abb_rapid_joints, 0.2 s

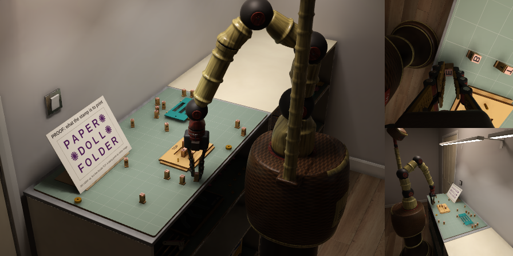R joints -29 -7 54 110 0 23 -83, 350 179 961, 0 0 -100, 93 38 0, 15. Torso joints 329. Base. Camera -510 1759 2228, 42 -75 -51, -87 -49 0
MoveAbsJ [-29.3,-6.9,53.9,110.2,-0.2,22.9,-82.8], vmax, fine, tool0;
g_MoveTo 15.3;
Set_torso [329.2];
Set_base [0.0,0.0,0.0];

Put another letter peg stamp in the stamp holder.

MoveAbsJ [-29.3,-8.2,52.6,111.0,-0.2,24.7,-82.6], vmax, fine, tool0;
g_MoveTo 9.5;
Set_base [0.2,0.1,0.0];
